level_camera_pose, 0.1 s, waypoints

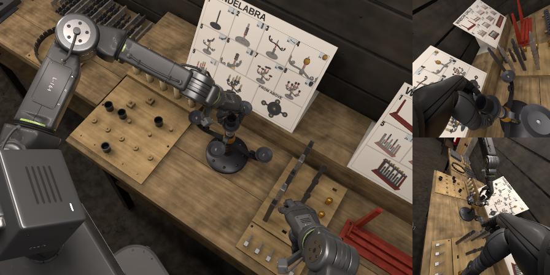R 190 866 219, 0 100 0, -18 0 98, 81, tips 13 -10 103, 18 89 104, 3 89 105, -11 90 102, -24 88 86. L 75 964 559, -2 100 -1, -97 -2 -25, 23, tips 13 -15 104, 13 -64 106, 6 -37 60, -8 -33 53, -18 -34 47. Base. Camera 1190, 1 89 46, 100 -1 0
R548716305500600500482500598081t500500500i500500500m500500500r500500500l500500500 L519741390498600499403498475023t500500500i500500500m500500500r500500500l500500500 B500500500

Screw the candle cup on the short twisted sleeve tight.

R548717305 L519741390499600500434499425023i500501500m500500502r500500502l501501503
